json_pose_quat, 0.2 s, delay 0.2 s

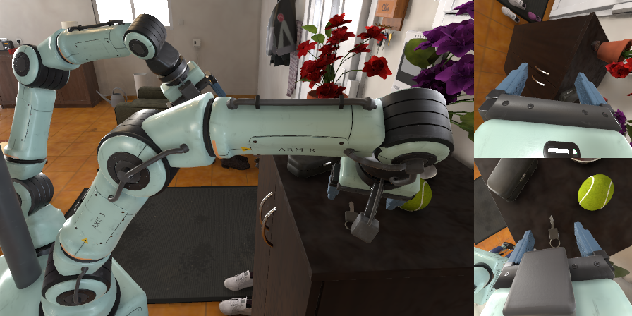R 338 -529 60, 56 26 -79, 42 -91 0, 83. L 353 -136 102, 57 -14 -81, 71 -41 57, 94. Camera -100 -636 347, 65 58 -48, 67 -74 1
{"right": {"position": [0.338, -0.529, 0.060], "rotation": [0.070, -0.923, -0.204, -0.319], "gripper": 0.083}, "left": {"position": [0.353, -0.136, 0.102], "rotation": [0.220, 0.811, 0.498, 0.214], "gripper": 0.094}}

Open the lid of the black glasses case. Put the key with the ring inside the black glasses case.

{"right": {"position": [0.338, -0.529, 0.058], "rotation": [0.069, -0.923, -0.204, -0.318]}, "left": {"position": [0.367, -0.218, 0.099], "rotation": [0.206, 0.884, 0.251, 0.336]}}
